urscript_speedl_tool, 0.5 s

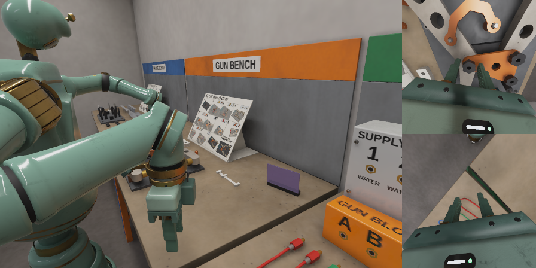R -68 306 341, 0 100 0, 9 0 100, 39. L -236 350 1045, 0 100 1, -99 0 -15, 40. Base. Camera 1287, -2 30 95, 100 6 0

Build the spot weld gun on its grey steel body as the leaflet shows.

speedl(in_tool([0.000, 0.000, 0.000, 0.00, 0.00, 0.00]), a=5) # right
rq_move(165) # right
speedl(in_tool([0.000, 0.000, -0.001, -0.01, 0.00, 1.32]), a=5) # left
rq_move(255) # left
set_base([0.000, 0.000, 0.000])
